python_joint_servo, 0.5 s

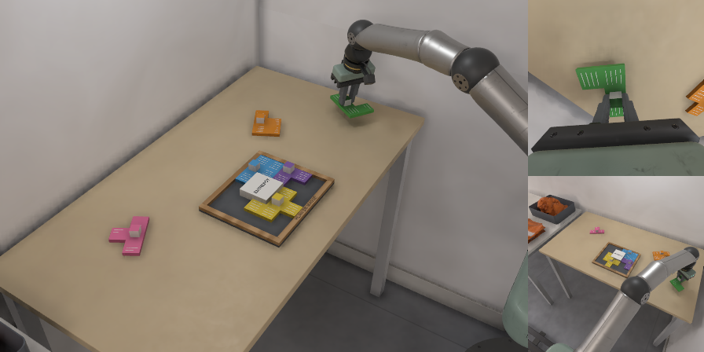R joints 9 55 -19 52 14 64 10, 732 -228 66, 16 -11 -98, 55 83 0, 21. Torso joints 384. Base. Camera 126 1115 965, 43 -64 -63, -83 -55 -1
arm.servo_j([0.161, 0.963, -0.329, 0.904, 0.245, 1.116, 0.169])
arm.gripper.move(0.021)
torso.move(0.384)
base.move(0.000, 0.000, 0.000)

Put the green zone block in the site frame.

arm.servo_j([0.082, 0.889, -0.338, 0.997, 0.240, 1.102, 0.166])
arm.gripper.move(0.000)
torso.move(0.383)
